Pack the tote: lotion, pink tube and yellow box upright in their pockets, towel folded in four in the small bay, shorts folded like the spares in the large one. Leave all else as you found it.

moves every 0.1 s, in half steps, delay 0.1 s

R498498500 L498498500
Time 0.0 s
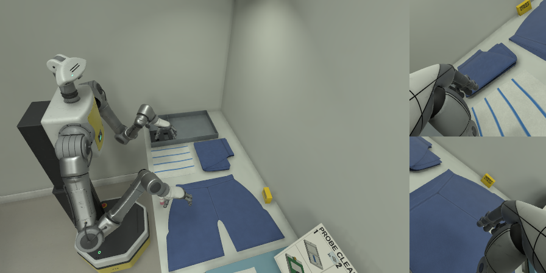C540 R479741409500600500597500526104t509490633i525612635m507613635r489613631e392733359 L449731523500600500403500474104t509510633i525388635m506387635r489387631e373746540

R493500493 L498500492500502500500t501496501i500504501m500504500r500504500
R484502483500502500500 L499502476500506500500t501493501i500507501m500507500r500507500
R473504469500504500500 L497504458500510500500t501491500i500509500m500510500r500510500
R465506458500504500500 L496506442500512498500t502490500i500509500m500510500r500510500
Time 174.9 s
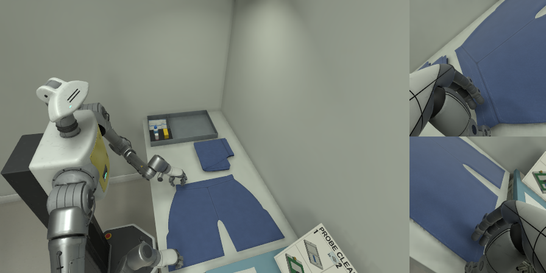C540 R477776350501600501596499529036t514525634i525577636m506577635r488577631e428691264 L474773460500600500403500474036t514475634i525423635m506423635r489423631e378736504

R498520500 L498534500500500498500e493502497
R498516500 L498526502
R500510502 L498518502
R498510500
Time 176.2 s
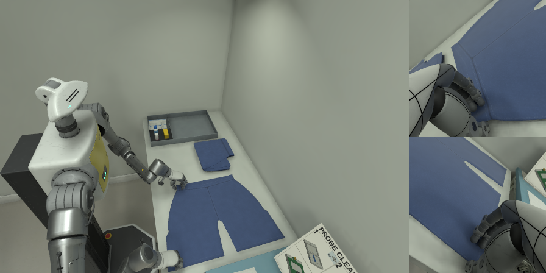C540 R478780350501600501596499530028t515527635i525571635m506571635r488570631e427694266 L476780460502600501403502474024t515469634i525429635m506428635r489429631e377737503

R502510500t501508499i500495500m500495500r500495500 L500510502t501496500i500506500m500505500r500504500
R502510502t501508499i500495500m500495500r500495500 Lt501496500i500506500m500505500r500504500
Rt501505500i500495500m500496500r500495500 L498510500t501496500i500505500m500504500r500504500
R498510498t501504500i500495500m500496500r500495500 L496510501t501495500i500500499m500505500r500504500
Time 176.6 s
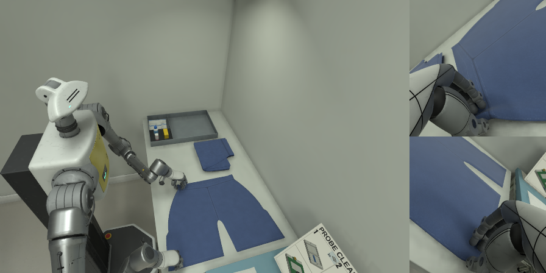C540 R479780350502600501596498530015t516534634i525565635m506565635r488564631e428694266 L477780460502600501403502474015t516465634i525434636m507434635r489434631e378737503

Rt501505500i500495500m500496500r500495500 L496510501t501495500i500499500r500504500
R498510498t501506500i500495500m500496500r500495500 Lt501495500m500504500r500504500
Rt501507500i499500500m500495500r500495500 Lt501494500i500498501m500499501r500505500
Rt501508499m500495500r500495500 L496510503t501493499r500505500
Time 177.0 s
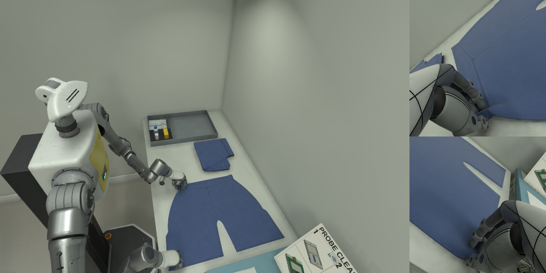C540 R479780350502600501596498529010t516536635i525561636m506561635r488557631e428694266 L477780460502600501403502474010t516462635i525435635m507436635r489439631e378737503

Rt501504499i500500499m500495500r500495500 Lt501492499m500499500r500505500
Rm500495500 Lt501492499r500505500
Rm500495500 Lt501493498i500502500m500501500r500497500
Rt501504499m500501500r500502500 Lt502486495i499506498m500504499r500496500
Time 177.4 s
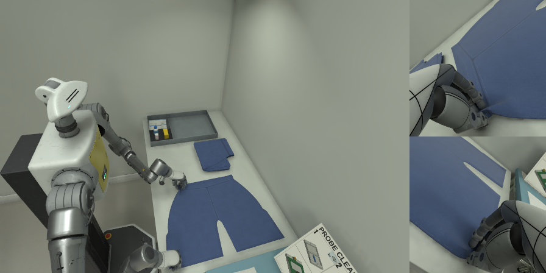C540 R479780350502600501596498530004t516538635i525561635m507554635r488552631e428694266 L476780460501600500403501474007t517458636i525434635m507435635r489444631e378737503

Rt501511497i499497499m500500499 Lt502480492i499510497m500507498r500497500
Rt502518494i498493497m500498498 Lt502481492i499510497
Rt502520493i498491497m500496498 Lt502483493
Rt501515494 Lt501484493
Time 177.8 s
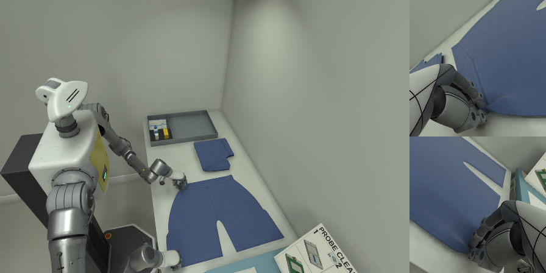C540 R479780350501600501596498530000t518547633i524560634m507554634r488554631e428694266 L477780460502600500403502474000t518453634i525436635m507437635r489441631e378737503

Rt501513495 Lt502483493
Rt501512495 Lt502483493
Rt500509496 Lt501484493
Rt500508496m499497499 Lt502483493
R498502498t501513494i499490496m499496498 L496506501t502478491i498512496m499507498
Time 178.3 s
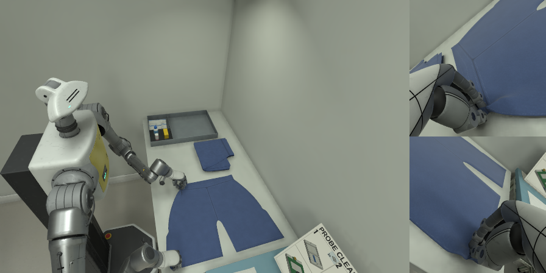C540 R479780350502600501596498530000t519551631i524559634m507554634r488554631e428694266 L477780460502600500403502474000t518453634i525436635m507437635r489441631e378736503

R500492498t501515493i498489496m499495498r500499500 L496498501t502477490
R504480501t501515493e516484497 L500490502t502477489i498513495
R511466506t501515493i498488495 L505480503t502477489m500507497
R518460509t501515493 L507474507t502477489
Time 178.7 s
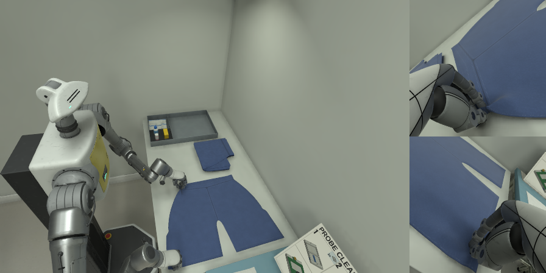C540 R480777350501600501596499529000t519552631i524560635m506551633r488553631e429693265 L477778460501600501403501474000t518452634i525436635m506438635r489441631e379737503

R522460510t501515493 L510472508t502477489
R524464509t501515493 L514474507t502477489
R524466509t501515493i497487495r500502500 L514478507t502477489
R522470508t501514493 L511482506t502477489
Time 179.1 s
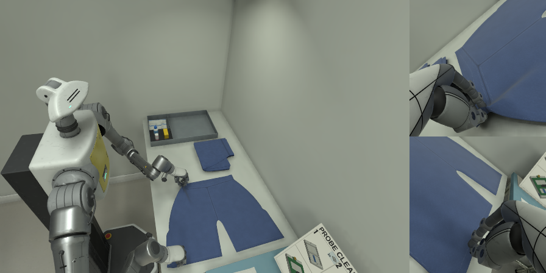C540 R485770352501600501596499529000t519552631i526560635m506551633r488553631e434689265 L480773462501600501403501474000t518452634i525436635m507438635r489441631e382736503

R516476507t501514493m500497499 L509486504t502477489
R509486504t501514493 L505490503t502477489
Rt501515493 Lt502477489
R498496502t501515493 Lt502477489
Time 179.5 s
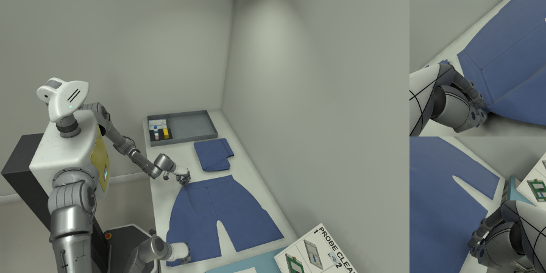C540 R489766353501600501596499529000t519553631i526560635m506550633r488555631e437687265 L482770462500600501403501474000t518452634i525436635m507438635r489441631e384735504

Rt501515493 Lt502477489
Rt501515493 Lt502477489
Rt501515493i497486494 Lt502477489
R492502502t500511494i497489495m500500499r500503500 Lt502477489
R480506504t498494500i499502499m501508501r500513501 Lt502477489
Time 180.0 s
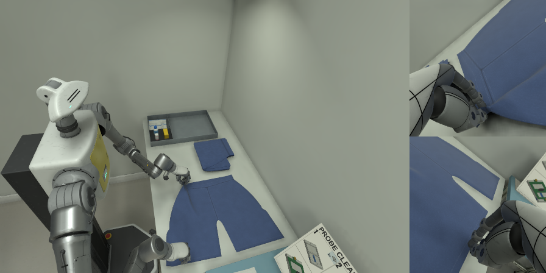C540 R489765353501600501596499529000t519553631i526560635m506550633r488555631e437687265 L482771462500600501403501474000t518452634i525436635m507438635r489441631e384735504

R473508506500502500500t496477503i500514500m501521502r500518501 Lt502477489
R469508506500504500500t495469504i501520501m501526504r500519500e490514502 Lt502477489
R468514504t496474503i500517501m500517501r500511499 Lt502477489
R468522504500502500500t498487500m500512500r500509499 Lt502477489
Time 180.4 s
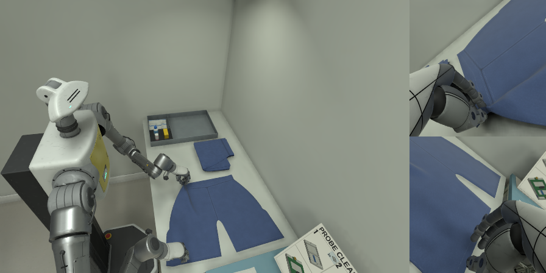C540 R483767354501600501596499528032t515528634i525577636m507574636r488576632e435689266 L482771462500600501403501474000t518452634i525436635m507438635r489441631e384735504

R466528505500502500500 Lt502477489
R465530507500502500500 Lt502477489
R473528506 Lt502477489
R487524505500502500500 Lt502477489
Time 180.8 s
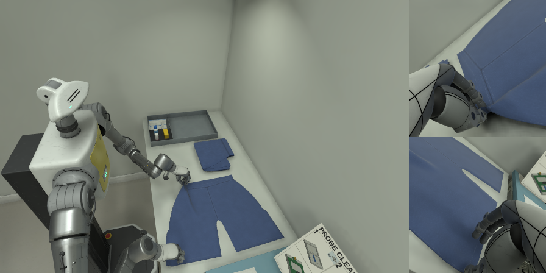C540 R477774355501600501596499526046t514520634i525582636m507582636r488582631e430694267 L482771462500600501403501474000t518452634i525436635m507438635r489441631e384735504

R496520503 Lt502477489
R498520502 Lt502477489
R498520502 Lt502477489
R498520500 Lt502477489
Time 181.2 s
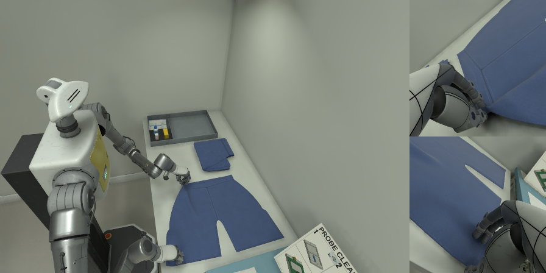C540 R476778355501600501597499526046t514520634i525582636m507582636r488582631e428698268 L482771462500600501403501474000t518452634i525436635m507438635r489441631e385735504

R498516500 Lt502477489
Lt502477489
Lt502477489
Lt502477489
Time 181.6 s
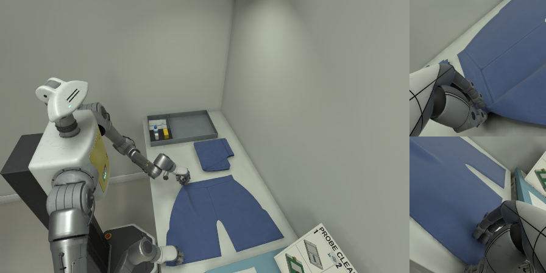C540 R476780355502600501597498526045t514520634i525581635m506581635r488582631e427699269 L482771462501600501403501474000t518452634i525436635m507438635r489441631e385735504

Lt502477489
Rt500503500i500497500m500497500r500497500 Lt502477489
Rt501505500i500495500m500496500r500495500 Lt502477489
R498510500m500496500r500495500 Lt502477489
Ri500495500m500496500r500495500 Lt502477489
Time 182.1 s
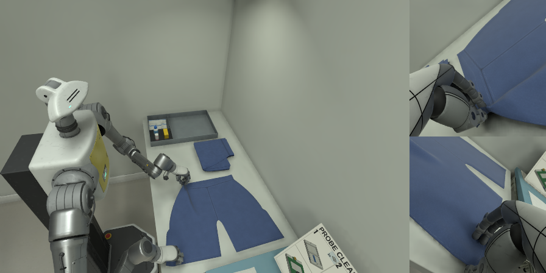C540 R476780356502600501597498526042t514521634i525579635m506578635r488578631e427699269 L482771462501600501403501474000t518452634i525436635m507438635r489441631e385735504

R500510498t501504500i500495500m500496500r500495500 Lt502477489
Rr500495500 Lt502477489
R500510498t501504500i500495500m500496500r500495500 Lt502477489
Rt501505500i500495500r500495500e507502505 Lt502477489
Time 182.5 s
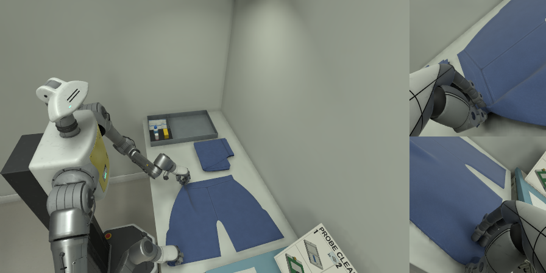C540 R477780356502600502597498526036t514523634i525575635m506575635r488572631e428699269 L482771462501600501403501474000t518452634i525436635m507438635r489441631e385735504

R500510498i500495500m500496500r500495500 Lt502477489
R500510498t501505500i500495500m500496500r500495500 Lt502477489
R500510498t501505500i500495500m500496501r500495500 Lt502477489
Rt501505500i500495500m500496501r500495500 Lt502477489
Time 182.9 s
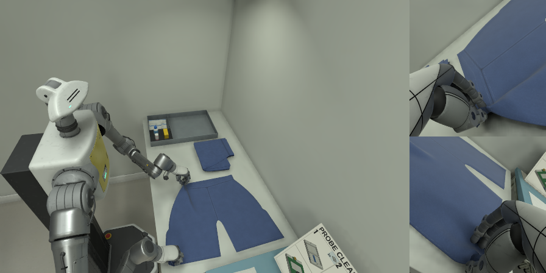C540 R478780356502600502597498526028t515527634i525570635m506571635r488566631e429699269 L482771462501600501403501474000t518452634i525436635m507438635r489441631e385735504

R498510498t501505500i500495500m500496500r500495500 Lt502477489
R500512498t501505500i500495500m500495500r500495500 Lt502477489
Rt501505500i500495500m500495500r500495500 Lt502477489
Rt501506500i500501500m500495500r500495500 Lt502477489
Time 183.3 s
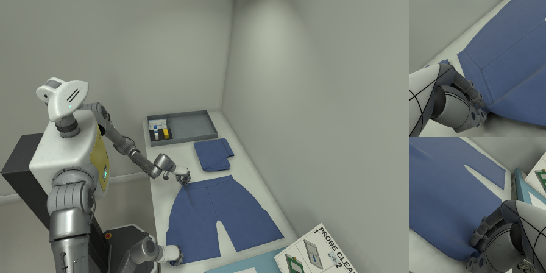C540 R479780356502600502597498526018t515531635i525565636m507565635r488559632e429699269 L482771462501600501403501474000t518452634i525436635m507438635r489441631e385735504

Rt501506500i500502500m500495500r500494500 Lt502477489
Rt501507500m500495500r500494500 Lt502477489
Rt501507499m499500500 Lt502477489
Rt501509499m500501500 Lt502477489
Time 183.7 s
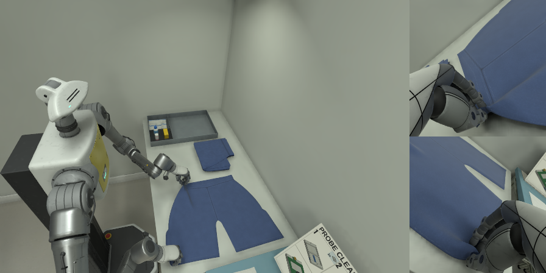C540 R478780356501600501597499526013t516535635i525565635m507562636r488553632e429699269 L482771462501600501403501474000t518452634i525436635m507438635r489441631e385735504

Rt502509499 Lt502477489
Lt502477489
Rt502510499 Lt502477489
Lt502477489
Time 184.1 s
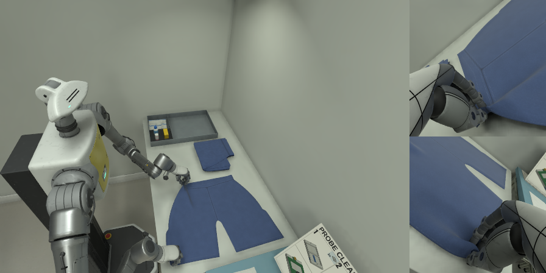C540 R478780356501600501597499526012t516538636i525566635m507564635r488552632e429699269 L482771462501600501403501474000t518452634i525436635m507438635r489441631e385735504

Rt502510499 Lt502477489
Rt501509497i500497499m500498499r500508500 Lt502477489
Rt502517494i499493498m499495498r500507500 Lt502477489
R500512498t503523492i498489497m499493498 Lt502477489
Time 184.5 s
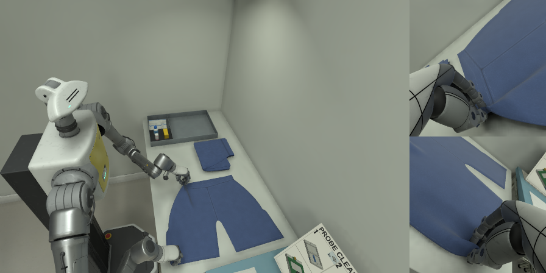C540 R478780356500600501597499526009t517541636i525566635m507564635r488555632e430699269 L482771462501600501403501474000t518452634i525436635m507438635r489441631e385735504

R502504498t504529488i498486495m499491497 Lt502477489
R502494498t503526488i498487495 Lt502477489
R506482499t503526488 Lt502477489
R510470500t503525489 Lt502477489
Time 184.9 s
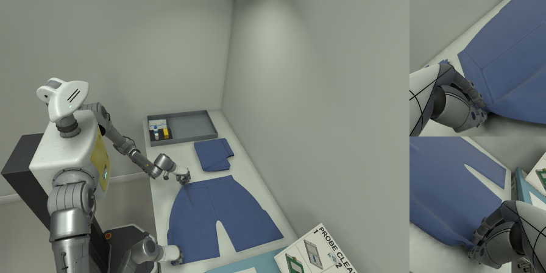C540 R479779356501600501597499526000t518547634i524564635m506563635r488558632e430699269 L482771462500600501403501474000t518452634i525436635m507438635r489441631e385735504

R516464499t503525489 Lt502477489
R522464499498498500500t503525489e527474494 Lt502477489
R524466499t503525488e530472496 Lt502477489
R526468499500498500500t503525488e525474495 Lt502477489
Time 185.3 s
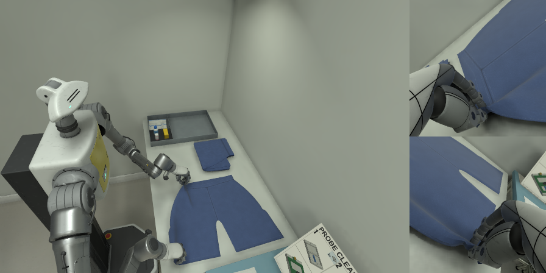C540 R483772355500600501596499527000t518547634i524564635m506564636r488558632e433694268 L482770462500600501403501474000t518452634i525436635m507438635r489441631e384735504

R522470499t503524488e522478496 Lt502477489
R520470500t503524488 Lt502477489
R516476499t503524488 Lt502477489
R512484500500498498500t503524489 Lt502477489
